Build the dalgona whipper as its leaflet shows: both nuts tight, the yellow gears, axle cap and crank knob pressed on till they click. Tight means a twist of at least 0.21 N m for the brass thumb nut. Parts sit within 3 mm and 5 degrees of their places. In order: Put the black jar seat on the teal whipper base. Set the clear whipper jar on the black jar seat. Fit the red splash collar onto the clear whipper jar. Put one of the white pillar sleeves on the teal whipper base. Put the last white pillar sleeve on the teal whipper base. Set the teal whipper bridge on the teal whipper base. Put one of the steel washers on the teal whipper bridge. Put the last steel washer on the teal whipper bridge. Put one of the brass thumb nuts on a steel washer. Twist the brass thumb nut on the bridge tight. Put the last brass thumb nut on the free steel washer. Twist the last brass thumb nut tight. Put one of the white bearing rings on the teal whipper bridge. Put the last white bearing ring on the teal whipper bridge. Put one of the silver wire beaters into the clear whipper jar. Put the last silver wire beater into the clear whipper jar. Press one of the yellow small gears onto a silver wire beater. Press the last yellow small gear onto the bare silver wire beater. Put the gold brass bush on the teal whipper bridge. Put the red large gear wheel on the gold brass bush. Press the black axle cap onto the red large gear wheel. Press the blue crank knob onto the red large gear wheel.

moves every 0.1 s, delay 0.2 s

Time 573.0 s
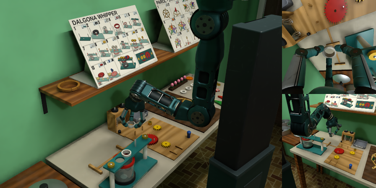C527 R487684545484598508506509401035t500476652i523513652m478513652e557640496

R486492468498490498500
R488491468498490498500
R489489468499489498500
R489489469499489498500
R488490470499490497500
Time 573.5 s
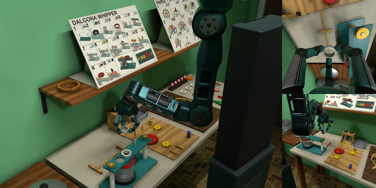C527 R480679527487599504525508403034t500476652i523513652m478513652e556640496

R487491469499490497500
R487493468499490498500
R493499468499490498500
R500504467499490499500
R504506467499490499500
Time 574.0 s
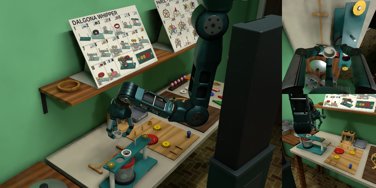C527 R475675510491600502543505410034t500476652i523513652m478513652e551640496

R505506468499490499500
R504506469499490499500
R503506471499490499500
R503507481
R503509491
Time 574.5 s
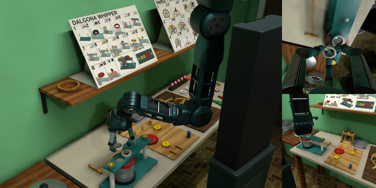C527 R477678492493600500559504420034t500476652i523513652m478513652e553640496

R504510494500500500500
R504510494
hold
R501502499
hold
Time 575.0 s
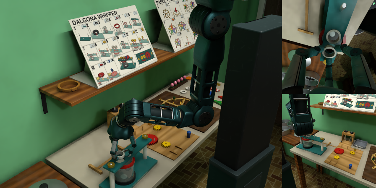C527 R479683489493600500560504420034t500476652i523513652m478513652e555640496

R500500500
hold
R500501500
R500502500
R501503500
R501503500
R500503500
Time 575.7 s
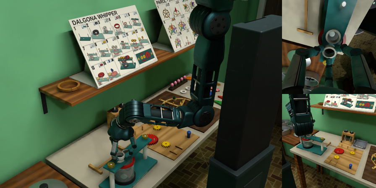C527 R479684488493600499560504420034t500476652i523513652m478513652e555640496

R499503500
R499502500
R500502500
R500502500
R500502501
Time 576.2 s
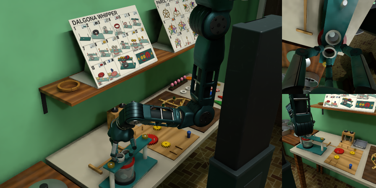C527 R479685488493600499560504420034t500476652i523513652m478513652e555640496

hold
R500501500
hold
Ri490494496
Rt500508497
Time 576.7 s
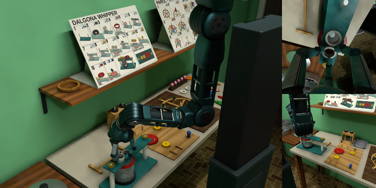C527 R479686488493600499560504420028t500478651i520512651m481511651e555640496

hold
hold
Rt500506498i492496497m508496497
Rt500502499i497498499m503498499
Rt500499500i501500500m499500500
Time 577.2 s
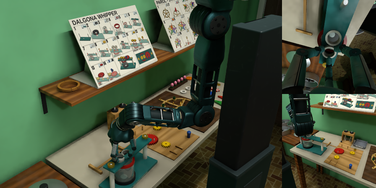C527 R479686488493600499560504420028t500478651i520512651m481511651e555640496

Rt500498500i501501500m499501500
Rt500496500i503502500m497502500
Rt500496500i504502500m496502500
Rt500496500
Ri502501501
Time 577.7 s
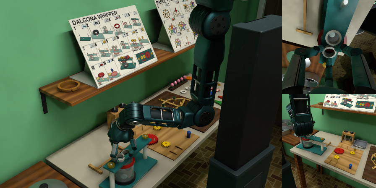C527 R479686488493600499560504420038t500473652i524514651m476514652e555640496

Rt500498501m499501501
R500498500
R500496500
R500492500
R500487500
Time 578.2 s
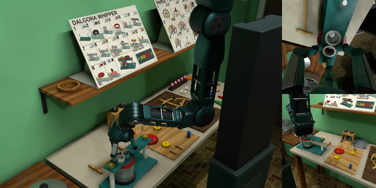C527 R479685488493600499560504420043t500470652i526515652m474515653e555640496

R500483502
R501482504
R501488503
R500496502
Rm499500500
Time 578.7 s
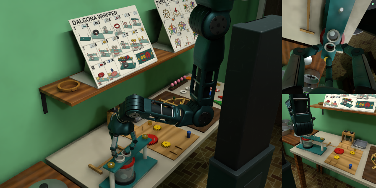C527 R479677490493600499560504420043t500470653i526515652m474515653e554640496

hold
Rt500499500i501501500
R499496508501505502500
R497492517503511505500t500498500m499501500
R497491522503514506500t500499500
R497490524503515507500t500499500i501501500
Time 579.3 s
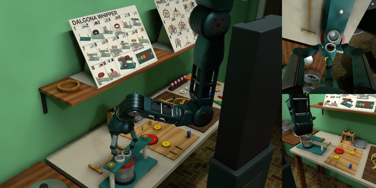C527 R478676492491600501556506417045t500469653i527515652m474515653e554640496

R496489524504515507500t500499500
R496490524504515506500
R498496523503514507500m499500500
R500501523502513508500t500499500i501501500m499501500
R503503523501513508500
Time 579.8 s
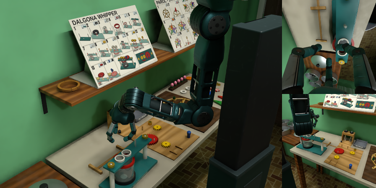C527 R476671505480597511530517406047t500468653i528516652m473516653e555640496

R504503523501513509500
R503503523502513509500
R503503522501513509500m499500500
R504503522501513509500
R505503522501513508500t500499500i501500500
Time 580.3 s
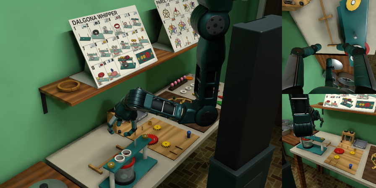C527 R477672518468593519503521402050t500467653i529517652m472516653e560640497

R505503522501513508500
R504504523501513509500
R504504523501513509500
R504503523501513509500
R503503525500512509500
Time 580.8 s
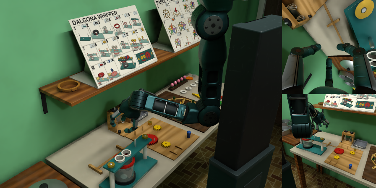C527 R479674531459586529476520405051t500466653i529517652m471517653e564639496

R502503527499511511500
R501502529498511512500
R501501529497510512500
R500501529497510512500
R500500529497511512500
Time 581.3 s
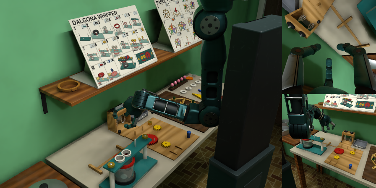C527 R480675545450578536453510412051t500466653i529517652m471517653e565639494

R500500530497511512500
R499501531498510512500
R499503529498510512500
R500503527497511511500
R500502526497511511500
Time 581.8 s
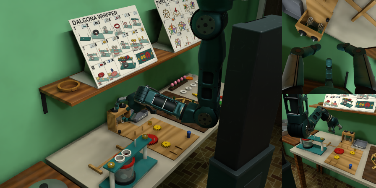C527 R479676562440568543437493423051t500466653i529517652m471517653e561640494

R499501526497510512500
R494503524497509511500
R489507520496507509500
R486509518496506509500
R486509517496506509500
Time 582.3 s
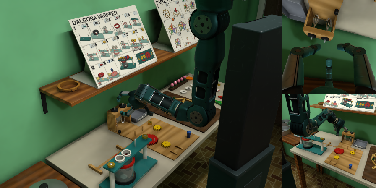C527 R477677576435558550427473437051t500466653i529517652m471517653e554640498

R487509518496506509500
R488508517497505508500
R492505511498503505500
hold
R500500500
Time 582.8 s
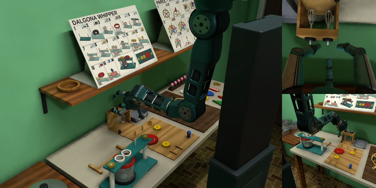C527 R470682585432551553427458446051t500466653i529517652m471517653e547639504

hold
hold
R498500502
R497501504500501500500
R497501505
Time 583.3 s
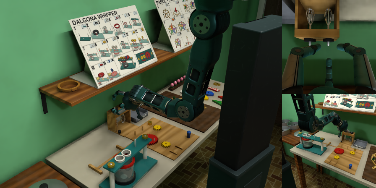C527 R469682585432550553427457447051t500466653i529517652m471517653e546639504

R496502504
R496502504
R497502504
R498502504
R497503504
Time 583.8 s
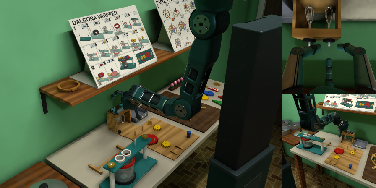C527 R467683588432550553427457447051t500466653i529517652m471517653e544638506

R496504503
R496505502
R497504501
hold
hold
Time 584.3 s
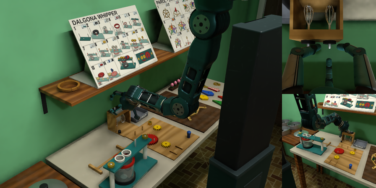C527 R466685589432550553427457447051t500466653i529517652m471517653e542638508

hold
R500501500
R500502499
R500502499
R500502500
R499502500
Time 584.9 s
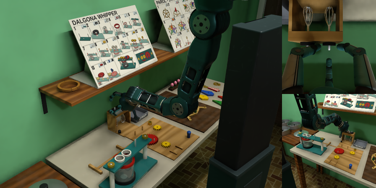C527 R465686589432550553427457447051t500466653i529517652m471517653e542638508

R499502500
hold
R500502500
hold
R500500500
hold
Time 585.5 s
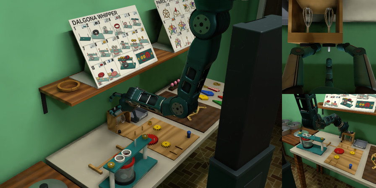C527 R465686589432550554427457447051t500467652i529517652m471517653e541638508

hold
hold
Rt500499500
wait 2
R500501500
R500502500t500502500i498499500m502499499
Ri497498499m504498499
R500503499t500506498i491495497m509495497
Rt500510497i487492495m514492495
R499501500t500510497i487493495m513493495
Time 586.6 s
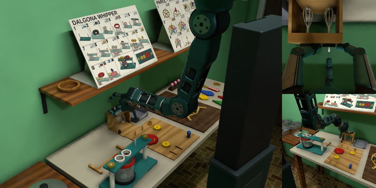C527 R465687589432550553427457447046t500469652i527516652m473515652e541638508

Rt500508498i491495497m507496498
Rt500508498i490494497m503498499
hold
hold
Rt500508497i490494496
hold
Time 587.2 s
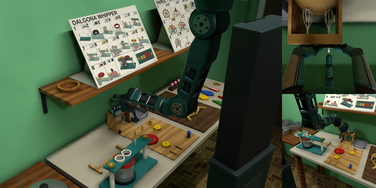C527 R465687589432550553427457447030t500472651i523513651m487508647e541638508

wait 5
R500500500
R500499499
R500497499t500510497i488493495m503498499
R500496500500500501500
R500497500
R500496500t500507498i490494496m499501501
R500496500t500502500i493496498m494503504
R501496500t500501500i494497498m493504504
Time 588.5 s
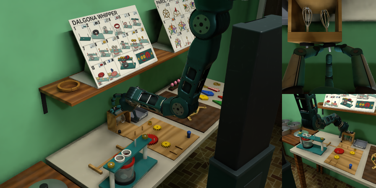C527 R465685589432550553427456447026t500474651i523513652m489506647e542638507

R501496501
R501496500500500501500t500503499i495498498
R501495500501500501500t500505499i494497498m501500500
R500494499501500501500
R499493499501500502500
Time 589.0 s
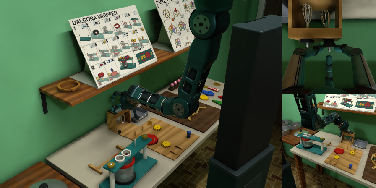C527 R466683589431549554427456447032t500473652i522513652m483510650e543638507

R499494500501500502500
R500494501501500501500t500503499i492497497
R500494500502500501500
R500496500
R500498500500500501500i492497497
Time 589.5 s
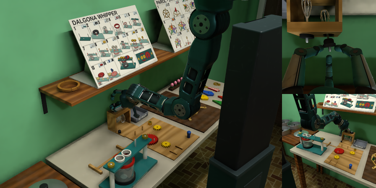C527 R465679589430546555429455446031t500474652i523513652m484509650e544638506

Ri492497497
Ri492497497
Ri492497497
R500501499i492498497
R501502498i492498497
R503503498i492498497
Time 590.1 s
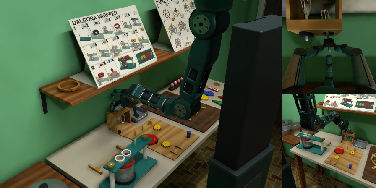C527 R465679589430545555429455446031t500473652i522513652m484509650e544638506

R503503498i492498497
R504503497i492498497
R504503496i492498497
R503503497i492498497
R503502498i492498497
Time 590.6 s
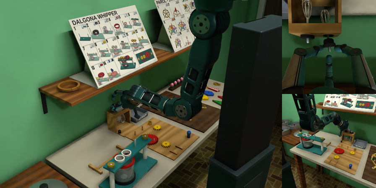C527 R467681588430546555429455446031t500473652i522513652m484509650e546639504

R503501498i492498497
R502501499i492498497
R500502500i492498497
R499503500i492498497
R499502500i492498497
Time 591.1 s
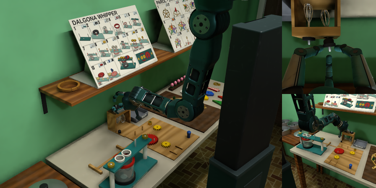C527 R468682587430545555429455446031t500473652i522513652m484509650e546639504

R500502499i492498497
Ri491498497
Ri491498497
R501501500i492498497
Ri492498497
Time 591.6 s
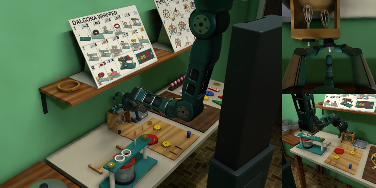C527 R468683586430545555429455446031t500473652i522513652m484509650e546639504

Ri492498497
Rt500502499i495499498
Rt500501500i499500500
Rt500499500i501500500m499500500
Rt500499500i502501500m498501500
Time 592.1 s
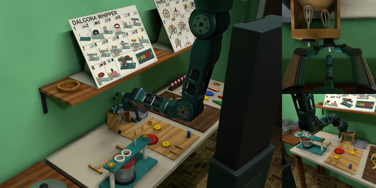C527 R468683586430545555429455446031t500473652i522513652m484509650e546639504

Rt500498500i502501500m497501500
Rt500497500i503502500m497502500
Rt500494500i507504500m491505501
Rt500496500i508504500m490506501
Rt500497500i507504501m491505502
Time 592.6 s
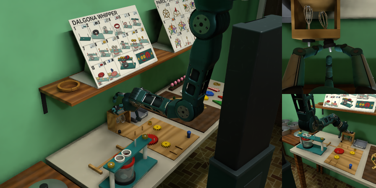C527 R468683586430545555429455446037t500470652i524514652m481511650e546639504

hold
Ri500500501
Ri498499500
hold
hold
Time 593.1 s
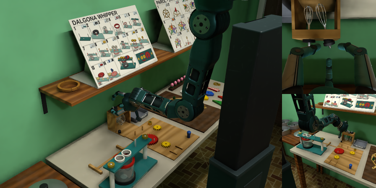C527 R468683586430546555429455446053t500466652i531518653m471517652e546639504

hold
hold
hold
R499501501501500500500t500503500i497498500m503498500
Rt500502499i496498499m503498499
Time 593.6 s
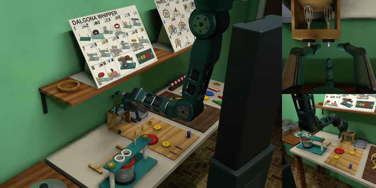C527 R468683586430545555429455446052t500466652i530517653m471517652e546639504

R499502501501500501500t500506499i492495498m508496498
R499502501t500504500i497498500m503498500
R499502501501500501500t500508501i497498501m502499501
R499502501501500501500t500510501i496498501m504498501
R499502501501500501500t500510500i491495500m509495500
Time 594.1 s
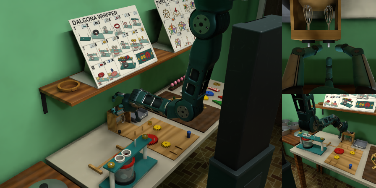C527 R468684587429544555429455445039t500471652i524514652m477513652e546639504

R499502502501500501500t500502499i495497499m505497499
R499502502t500502500i499499500m501500500
R498502501t500502500i497498500m502499500
R498502501501500501500t500504499i495497498m504497498
R499502501t500501500i499499500m501499500
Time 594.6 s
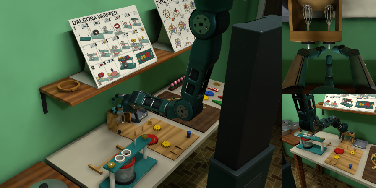C527 R467685588429542556430455445024t500481652i518511652m482510652e545639505

Rt500501500i498499500m501499500
Rt500505498i494497498m505497498
Rt500499500i500500501m499500500
Rt500503499i496498498m504498498
Rt500497502i503502502m498501502
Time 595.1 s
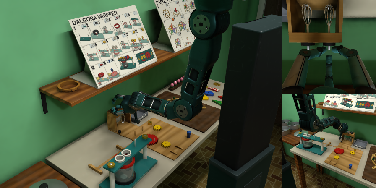C527 R466685588428541556431454444013t500486651i512507651m487508651e545639505

R500501500i502501501
hold
R499501501
hold
R500501500
hold
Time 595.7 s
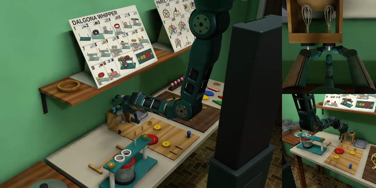C527 R466686588428541556431454444018t500483653i514508652m485509652e545639505

hold
R500501500
hold
R500501501
hold
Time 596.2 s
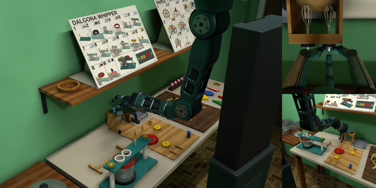C527 R466686588428541556431454444018t500483653i514508652m485509652e545639505

R500502500
hold
R500500500
Ri501501500
hold
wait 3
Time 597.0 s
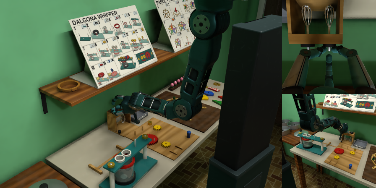C527 R466686588428541556431454444018t500483653i515508652m485509652e545639505

Rt500504500i498499501m503498500
Rt500505500i497498501m504498500
R500501500t500506500i496498500m504498500
Rt500502499i498499499m502499499
Rt500505498i494496497m506497497
R500500500m506497497
Ri495497498m504498499
